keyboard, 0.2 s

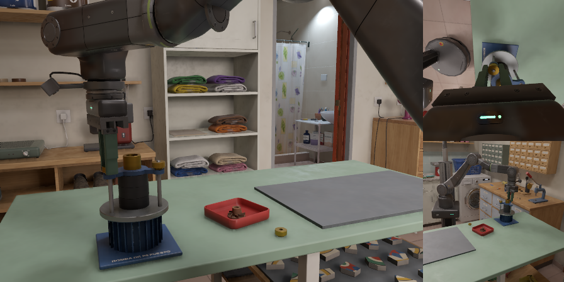R -187 143 630, 0 100 0, -50 0 87, 24. Camera 318, 0 16 99, 100 1 0

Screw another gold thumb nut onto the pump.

> e17 x4
